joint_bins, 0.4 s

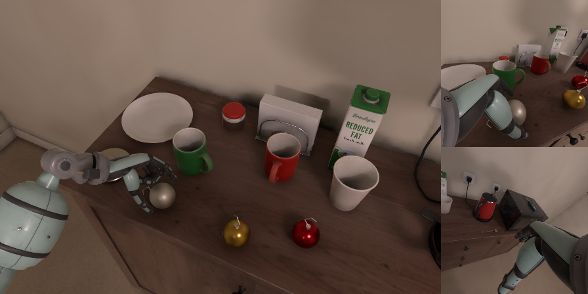R joints 120 20 -80 108 -94 100 -93, 454 6 1260, 0 0 -100, 100 0 0, 96, tips 15 -12 123, 21 106 124, 4 106 125, -13 107 122. L joints -26 28 65 105 72 -74 11, 298 611 910, 41 -46 -79, -75 -66 0, 54, tips 15 0 124, 15 -93 126, 6 -44 75, -10 -40 66. Torso joints 430. Camera 302 171 1561, 19 61 -77, 95 -33 -2

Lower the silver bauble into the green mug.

128 128 128 128 128 128 128 255 128 128 128 128 128 128 128 128 128 128 128 128 138 130 134 88 169 117 95 142 128 128 128 128 128 128 128 128 128 128 128 128 128
